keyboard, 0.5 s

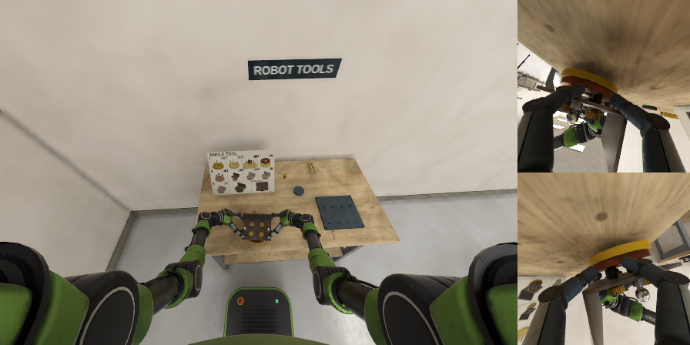R 56 968 385, -82 57 -8, 0 -13 -99, 59, tips 0 -18 146, 12 33 143, -12 85 142. L -86 969 388, 81 58 -11, 3 15 99, 60, tips 0 18 145, 12 -34 147, -12 -85 142. Base. Head 0 52. Camera 1023, 0 78 62, 100 0 0

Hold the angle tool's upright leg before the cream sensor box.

R> f2 w2 index 0 3 5 L> f2 w2 x1 B 77 0 0.0
